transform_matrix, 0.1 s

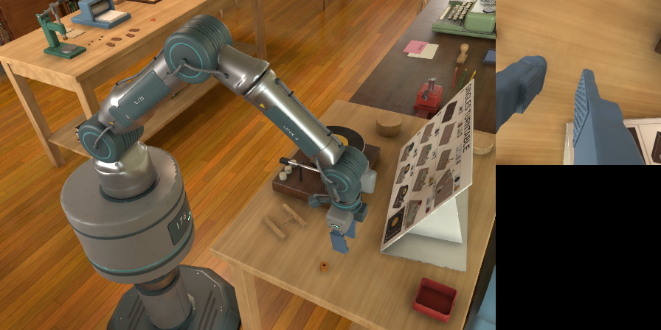R 645 -68 41, 5 17 -98, 32 93 18, 32. Base. Camera 663 -803 876, -25 73 -63, 97 24 -10
matrix: -0.947 0.315 0.055 0.645 0.320 0.931 0.174 -0.068 0.004 0.183 -0.983 0.041; gripper: 0.032
base: 0.000 0.000 0.000

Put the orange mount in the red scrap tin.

matrix: -0.946 0.319 0.058 0.646 0.325 0.931 0.168 -0.068 0.000 0.178 -0.984 0.035
